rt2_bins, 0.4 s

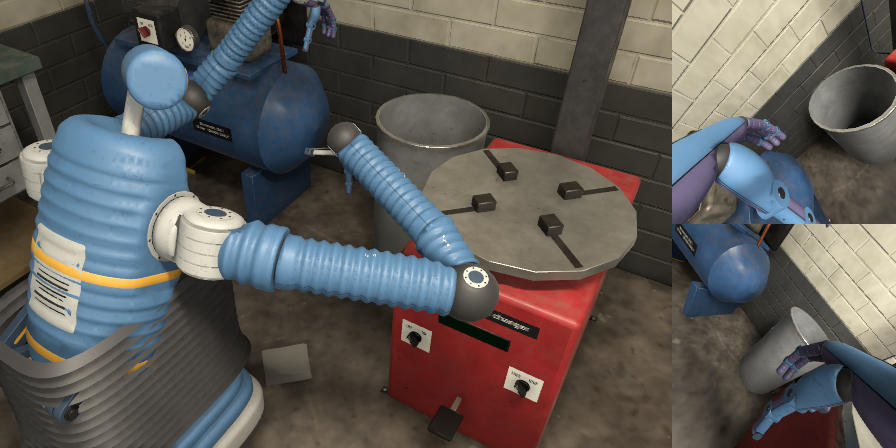R 637 -261 668, 9 2 -100, 96 26 10, 70, tips 15 -1 142, 24 84 142, 7 83 142, -9 32 70. L 901 22 923, 0 0 -100, -100 0 0, 116, tips 15 27 139, 23 -111 142, 6 -111 142, -11 -112 137. Camera -512 -952 1584, 66 43 -62, 54 -84 -1

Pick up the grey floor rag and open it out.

0 115 148 68 125 137 140 100 128 128 128 128 128 128 128 128 128 128 128 128 128 128 128 128 128 128 0 128 128 128 128 128 128 128 128 128 128 128 128
